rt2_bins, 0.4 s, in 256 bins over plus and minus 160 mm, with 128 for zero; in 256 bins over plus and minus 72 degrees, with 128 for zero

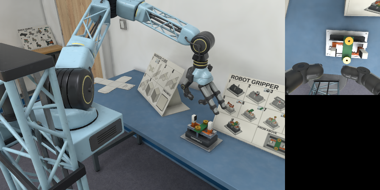R 580 -187 202, 2 8 -100, -13 -99 -8, 30, tips 0 -28 158, 30 124 157, 0 25 160, -30 124 157. Base. Camera -289 -628 717, 67 60 -44, 64 -77 -6

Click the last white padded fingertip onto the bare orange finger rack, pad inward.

1 128 128 128 128 128 128 204 128 128 128 128 128 128 128 128 128 128 128 128 128 128 128
